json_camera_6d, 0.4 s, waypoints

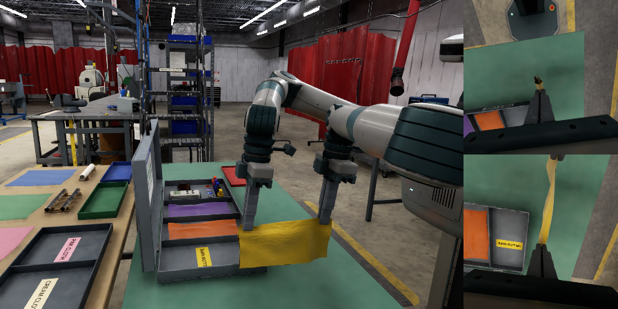R 39 174 757, -12 97 21, 19 23 -95, 3. L 238 166 793, -12 97 22, 19 24 -95, 3. Base. Camera 537, 2 -97 -24
{"right": {"position": [0.039, 0.174, 0.757], "rotation": [0.973, 0.073, 0.217, 0.195, 0.235, -0.952], "gripper": 0.003}, "left": {"position": [0.238, 0.166, 0.793], "rotation": [0.975, 0.076, 0.210, 0.186, 0.241, -0.953], "gripper": 0.003}, "base": [0.000, 0.000, 0.000]}

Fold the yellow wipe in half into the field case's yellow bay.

{"right": {"position": [-0.035, 0.170, 0.758], "rotation": [0.968, 0.118, 0.223, 0.190, 0.238, -0.952], "gripper": 0.004}, "left": {"position": [0.165, 0.164, 0.796], "rotation": [0.968, 0.119, 0.220, 0.186, 0.243, -0.952], "gripper": 0.004}, "base": [0.000, 0.000, 0.000]}
